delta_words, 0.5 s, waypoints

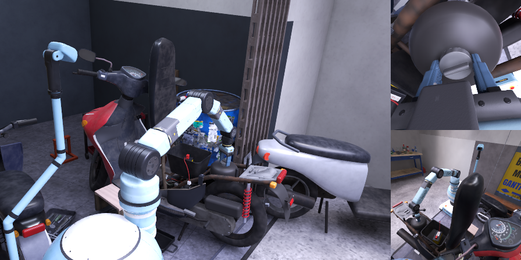R 262 1027 1919, 0 100 0, 55 0 -84, 54. Camera 1674, 3 39 92, 100 -7 0

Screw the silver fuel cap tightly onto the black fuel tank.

R down 2 cw 28 close 10
